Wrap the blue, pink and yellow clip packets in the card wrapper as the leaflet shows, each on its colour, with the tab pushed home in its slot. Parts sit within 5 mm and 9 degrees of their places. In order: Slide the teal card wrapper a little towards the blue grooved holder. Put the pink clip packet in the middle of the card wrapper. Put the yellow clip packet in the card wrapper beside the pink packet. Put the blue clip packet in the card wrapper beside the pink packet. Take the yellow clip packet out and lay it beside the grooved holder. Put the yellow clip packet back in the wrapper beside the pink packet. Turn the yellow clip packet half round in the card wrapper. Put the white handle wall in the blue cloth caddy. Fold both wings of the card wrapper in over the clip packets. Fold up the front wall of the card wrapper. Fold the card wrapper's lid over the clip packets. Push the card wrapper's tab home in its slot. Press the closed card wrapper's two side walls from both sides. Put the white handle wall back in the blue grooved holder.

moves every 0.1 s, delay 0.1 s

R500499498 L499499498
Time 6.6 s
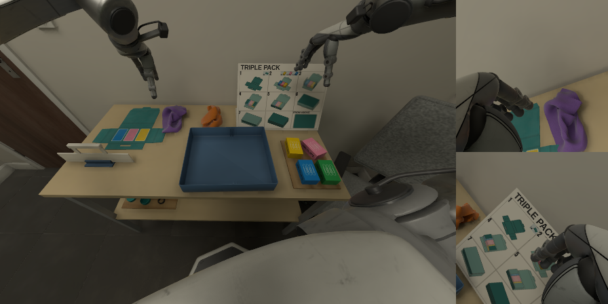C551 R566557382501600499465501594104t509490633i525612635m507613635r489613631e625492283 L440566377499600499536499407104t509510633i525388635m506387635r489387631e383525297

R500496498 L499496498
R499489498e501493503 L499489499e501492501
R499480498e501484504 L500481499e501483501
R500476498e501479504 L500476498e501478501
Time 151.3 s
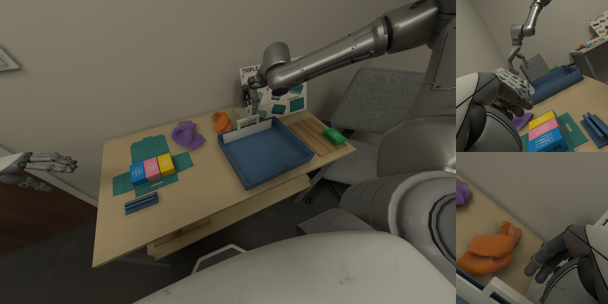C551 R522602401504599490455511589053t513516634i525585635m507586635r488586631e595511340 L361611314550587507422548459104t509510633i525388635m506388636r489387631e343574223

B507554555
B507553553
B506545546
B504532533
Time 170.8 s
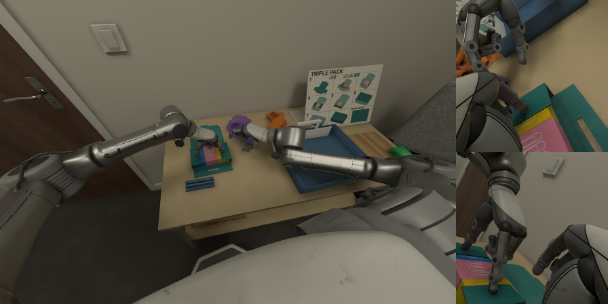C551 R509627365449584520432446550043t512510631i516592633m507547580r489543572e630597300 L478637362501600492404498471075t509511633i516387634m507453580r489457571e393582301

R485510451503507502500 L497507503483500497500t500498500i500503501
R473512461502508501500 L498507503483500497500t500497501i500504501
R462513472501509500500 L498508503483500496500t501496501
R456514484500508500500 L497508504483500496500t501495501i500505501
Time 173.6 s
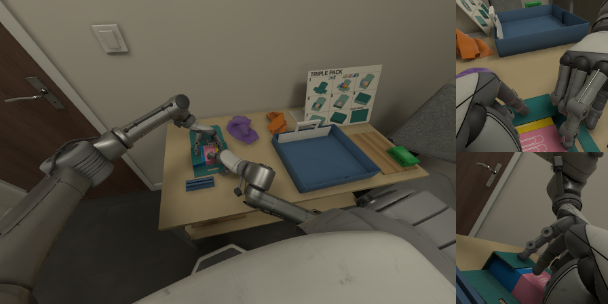C550 R484639351452582531443445561044t512509631i516592633m507547580r489543572e598636280 L478636364510589456404497472071t509509632i516391635m507453580r489457571e407581309

R500496503
R500491504t500502500
R499489505
R499492504
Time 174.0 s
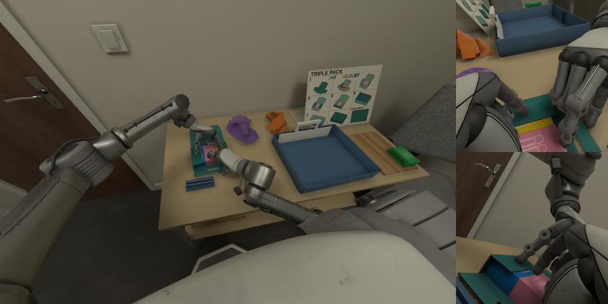C551 R484637352452582531443444561046t512507632i516592633m507547580r489543572e598636282 L478636364510589456404497472071t509509632i516391635m507453580r489457571e407581309

R500496503t501505499 Li499511502
hold
hold
R501504493t500499500
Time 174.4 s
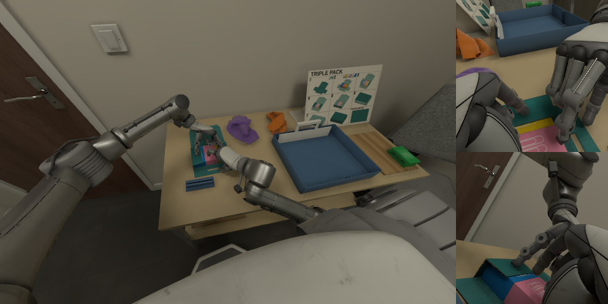C551 R484636352452582531443444560042t513512631i516592633m507547580r489543572e598635282 L478636364510589456404497471071t509509632i516392635m507453580r489457571e407581308

R502508487
R501510492
R499509502e500500500 L498509497499501501500
R498503506e500498507 Li499511502
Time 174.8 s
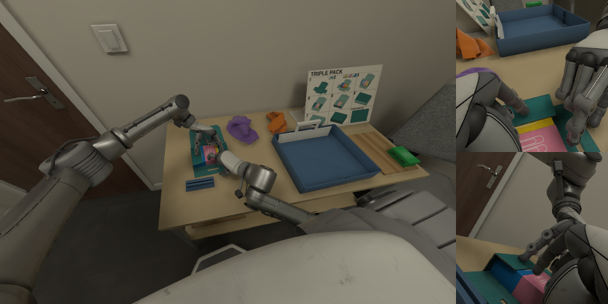C551 R485639350452582532443444560043t512510631i516592633m507547580r489543572e599636278 L478636364510589456404497471071t509509632i516391635m507453580r489457571e407581309

R498497506
R499492504
R500489504
R500492503t500503500
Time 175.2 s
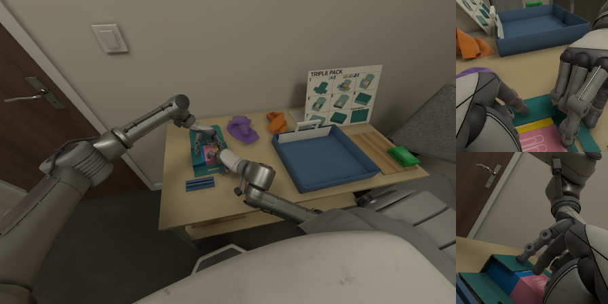C551 R484637351452582531443444560045t512508631i516592633m507547580r489543572e599635281 L478636364510589456404497471070t509509633i516391635m507453580r489457571e407581309

hold
Rt500501500
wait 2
R500499497t500499500
R501498491
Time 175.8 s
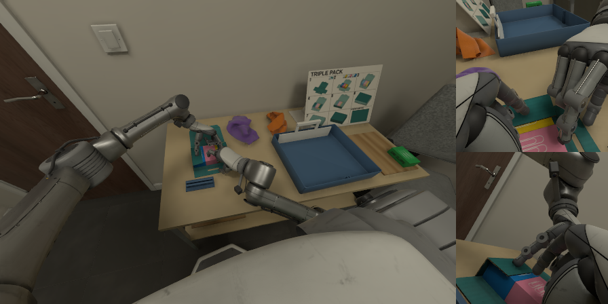C551 R484636352452582531443444560043t512511631i516592633m507547580r489543572e599635282 L478636364510589456404497471070t509509633i516392635m507453580r489457571e407581308

R501501490
R501506494
R500507497
R500504499
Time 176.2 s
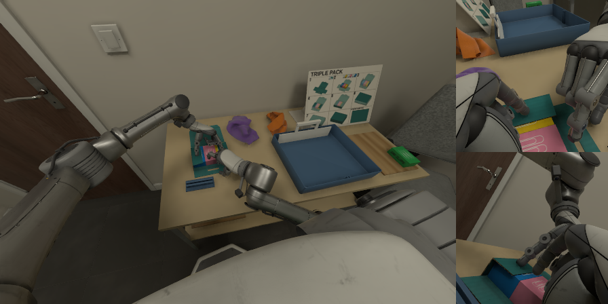C551 R485638349452582532443444560043t512510631i516592633m507547580r489543572e599636278 L478636364510589456404497471070t509509633i516392635m507453580r489457571e407581309

hold
hold
Li500511502
R499501500
R499505501
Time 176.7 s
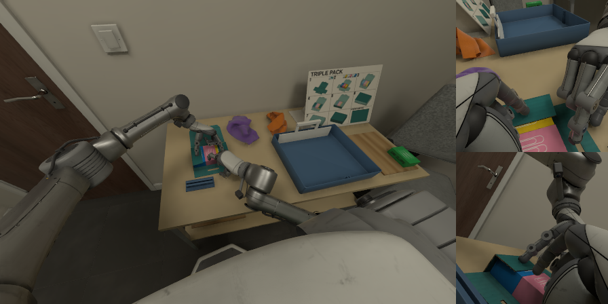C551 R485638348452582531443444560043t512510631i516592633m507547580r489543572e599636278 L478636364510589456404497471070t509509633i516392635m507453580r489457571e407581308

R499505502
R499503504
R498501506
R498500507
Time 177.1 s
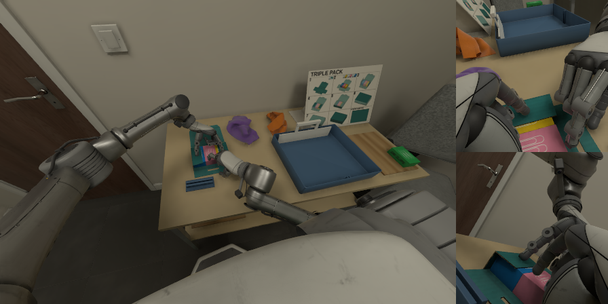C551 R485640350452582531443444560042t512511631i516592633m507547580r489543572e599636279 L478636364510589456404497471070t509509633i517392635m507453580r489457571e407581309

R498500506
hold
hold
Rt500502500
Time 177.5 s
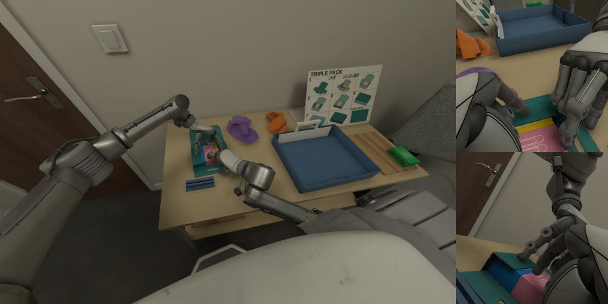C551 R484639351452582530443445561045t512508631i516592633m507547580r489543572e598636280 L478636365510589456404497471070t509508633i516392635m507453580r489457571e407581309

Rt500503500
R500500503
R500497503
R499493504
R499489505t501504499
R499490505t501505498
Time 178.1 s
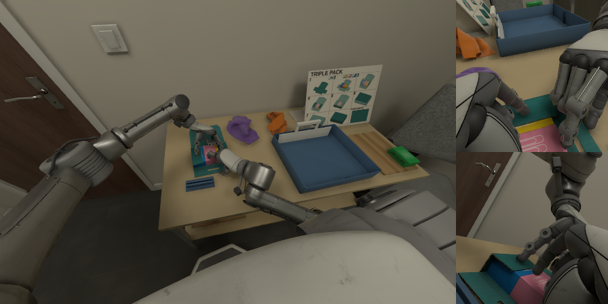C551 R484637351452582530443445561046t512507632i516592633m507547580r489543572e598636282 L478636364510589456404497471070t509508633i516392635m507453580r489457571e407581309

Rt501506498
Rt501506498
hold
Rt501506499
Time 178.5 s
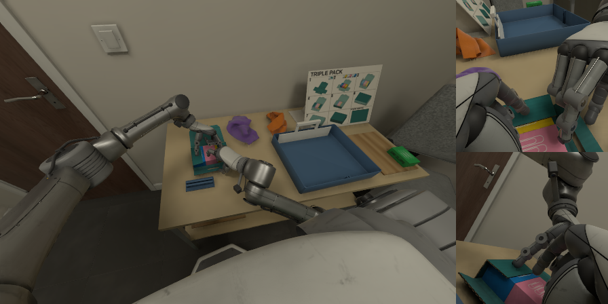C551 R484636352452582531443445561044t512509631i516592633m507547580r489543572e598635283 L478636364510589456404497471070t509508633i516392635m507453580r489457571e407581309

R500502500
R501506494
R501510492
R500510497t500499500
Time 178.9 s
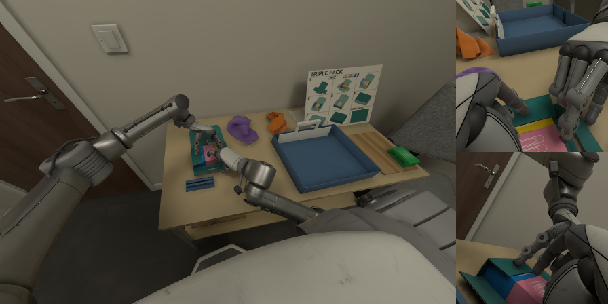C551 R485637350452582531443444560039t513514630i516592633m507547580r489543572e599636279 L478636364510589456404497471070t509508633i517392635m507453580r489457571e407581308

R499507502t499497501
R498501505t499496501
R498495505
R499490504
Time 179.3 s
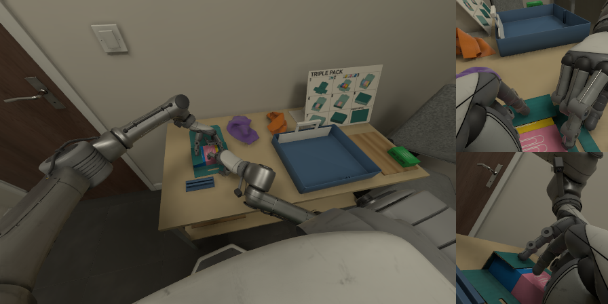C551 R484639351452582531443444560042t512511631i516592633m507547580r489543572e598636280 L478636364510589456404497471070t509508633i517392635m507453580r489457571e407581308

R500490503
R500494501
hold
hold
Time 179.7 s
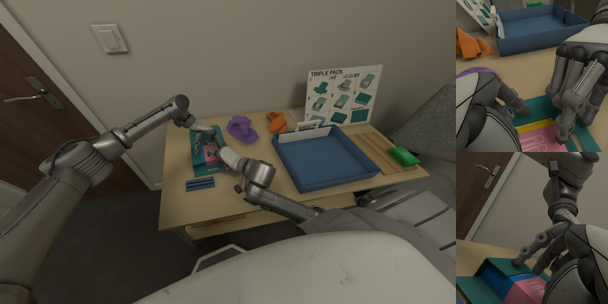C551 R484636352452582531443444560043t512510631i516592633m507547580r489543572e598635282 L478636364510589456404497471070t509508633i517392635m507453580r489457571e407581308

R500499494
R501499489
R502503489
R501508494
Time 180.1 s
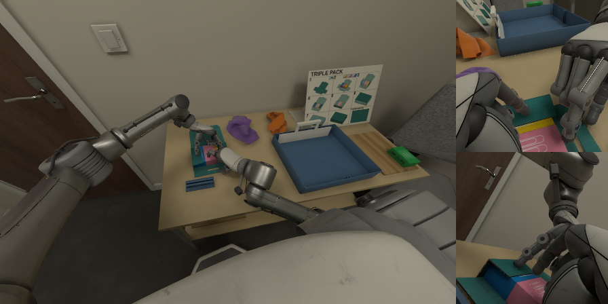C551 R485636349452582532443444560043t512510631i516592633m507547580r489543572e599636279 L478636364510589456404497471070t509508633i517392635m507453580r489457571e407581308

R500507497
R499503499 Li499510502
hold
hold
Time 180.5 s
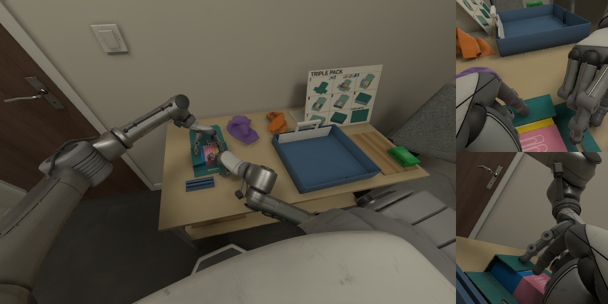C551 R485638348452582531443444560043t512510631i516592633m507547580r489543572e599636277 L478636364510589456404497471070t509508633i517392635m507453580r489457571e407581308

R499503501
R498506502
R498504504
R498501505
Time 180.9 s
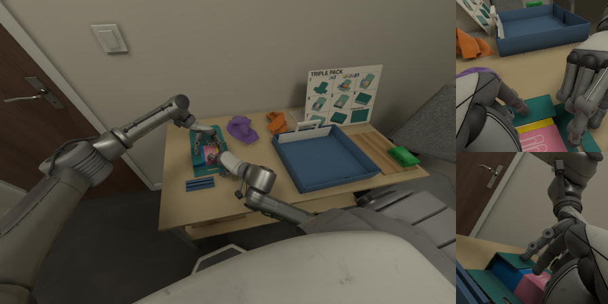C551 R485640349452582531443444560042t512511631i516592633m507547580r489543572e598636278 L478636364510589456404497471070t509508633i516392635m507453580r489457571e407581309

R498501507
R498501507e501498510
Re501498508
hold
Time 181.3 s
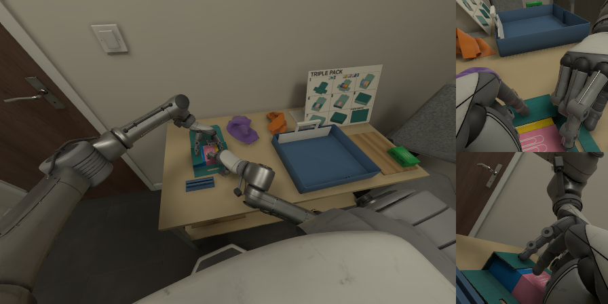C551 R484640351452582531443444560044t512510631i516592633m507547580r489543572e598636281 L478636364510589456404497471070t509508633i516392635m507453580r489457571e407581309

hold
R499499504
R499496505
R499492506
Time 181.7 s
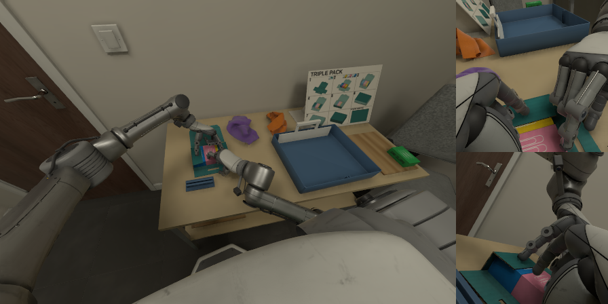C551 R484639352452582530443445561045t512508631i516592633m507547580r489543572e598636282 L478636365510589456404497471070t509508633i516392635m507453580r489457571e407581309

R500489506t500503500
R500492505
Rt501505499
Li500510502
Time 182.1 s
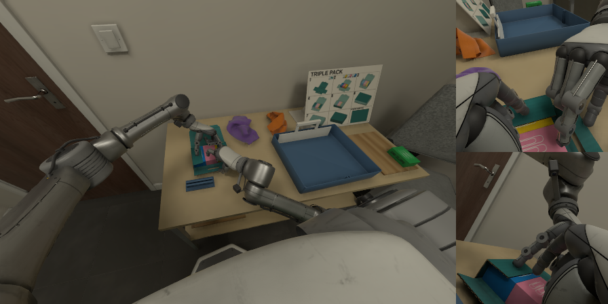C551 R484636352452582531443445561046t512508632i516592633m507547580r489543572e598635284 L478636364510589456404497471070t509508633i516392635m507453580r489457571e407581309

Rt501505499
R500501502t501505499 Li501510502
R501504496
R502507491t501505499
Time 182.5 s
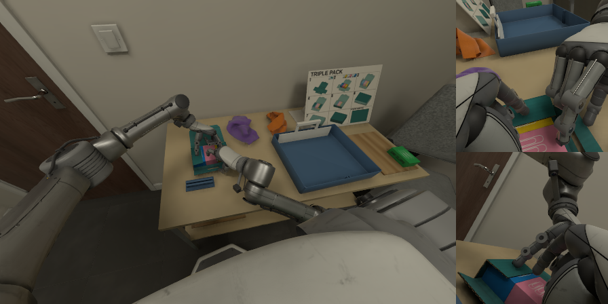C551 R484636352453582531443445561044t512510631i516592633m507547580r489543572e598635283 L478636364510589456404497471070t509508633i516392635m507453580r489457571e407581309

R501508494
R499507501 Li500510502
R498504505t499498500
R498499506t499497501
